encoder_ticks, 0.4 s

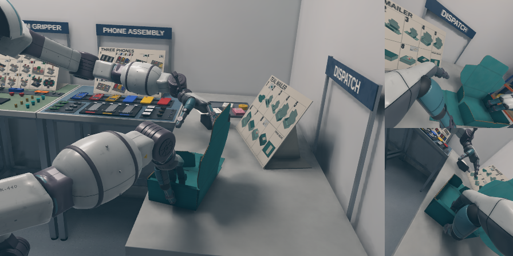R joints 66 43 -61 103 69 -56 -28, 682 -87 884, 17 -4 -99, 28 96 1, 10, tips 22 46 152, 30 77 154, 6 76 153. L joints 58 57 -47 84 125 -44 2, 753 277 979, -15 -85 -50, -99 16 2, 119, tips 7 10 151, 35 -132 153, 6 -156 149. Torso joints 515. Base. Camera 706 -994 1447, 2 93 -36, 100 -1 4
2799,2542,1355,3222,2829,1409,1729,10,22,46,152,30,77,154,6,76,153,2710,2696,1509,2998,3470,1546,2067,119,7,10,151,35,-132,153,6,-156,149,515,0,0,2048

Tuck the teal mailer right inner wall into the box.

2794,2540,1354,3215,2827,1415,1724,0,27,65,145,29,60,148,6,70,150,2711,2694,1508,2995,3470,1545,2066,119,8,11,151,35,-132,152,6,-157,148,515,0,0,2048
